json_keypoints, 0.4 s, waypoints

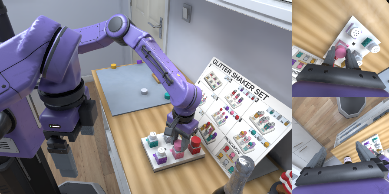R 333 -261 323, 0 0 -100, 0 100 0, 94. L 565 -15 85, 1 0 -100, -76 65 -1, 34. Base. Camera 490 -527 654, -7 81 -59, 100 9 1
{"right": {"points": [333.1, -261.0, 443.1, 333.3, -317.8, 323.0, 333.2, -203.8, 323.1]}, "left": {"points": [563.6, -15.6, 205.4, 544.2, 1.9, 85.2, 585.3, -32.8, 85.6]}, "base": [0.0, 0.0, 0.000]}

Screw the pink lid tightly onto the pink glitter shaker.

{"right": {"points": [334.4, -260.6, 443.0, 334.4, -317.5, 323.0, 334.4, -203.5, 323.1]}, "left": {"points": [567.2, -16.0, 203.1, 572.5, 3.7, 82.9, 562.4, -38.8, 83.4]}, "base": [0.0, -0.1, 0.000]}
